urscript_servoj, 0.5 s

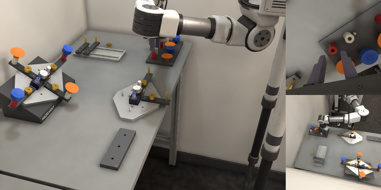R joints -32 100 92 116 -98 -84 116, 631 -196 935, 0 0 -100, -34 -94 0, 32. Torso joints 652. Base. Camera 289 1085 1573, 25 -79 -56, -96 -29 -1
servoj([-0.5511, 1.7490, 1.6119, 2.0308, -1.7165, -1.4605, 2.0193])
rq_move(181)
set_torso([0.652])
set_base([0.000, 0.000, 0.0000])

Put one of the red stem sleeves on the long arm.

servoj([-0.5430, 1.7290, 1.6343, 2.0178, -1.6884, -1.4473, 2.0236])
